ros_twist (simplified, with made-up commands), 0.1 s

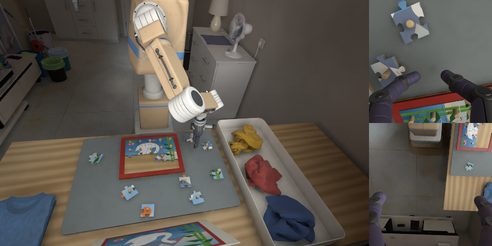R 278 54 616, 0 0 -100, 0 100 0, 126, tips 0 -74 146, 0 74 147. L -190 358 74, 0 0 -100, 17 98 0, 29, tips 0 23 146, 0 -22 146. Base. Camera 59 970 805, -21 -71 -68, -98 19 10

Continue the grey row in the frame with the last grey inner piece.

right_twist: {linear: {x: 0.000, y: 0.000, z: 0.000}, angular: {x: 0.00, y: 0.00, z: 0.00}}
right_gripper: {position: 0.126}
right_thumb: {thumb_x: 0.000, thumb_y: 0.000, thumb_z: 0.000}
right_index: {index_x: 0.000, index_y: 0.000, index_z: 0.000}
left_twist: {linear: {x: -0.116, y: -0.028, z: 0.001}, angular: {x: -0.03, y: 0.00, z: -0.68}}
left_gripper: {position: 0.029}
left_thumb: {thumb_x: 0.000, thumb_y: 0.000, thumb_z: 0.000}
left_index: {index_x: 0.000, index_y: 0.000, index_z: 0.000}
cmd_vel: {linear: {x: 0.000, y: 0.000}, angular: {z: 0.00}}
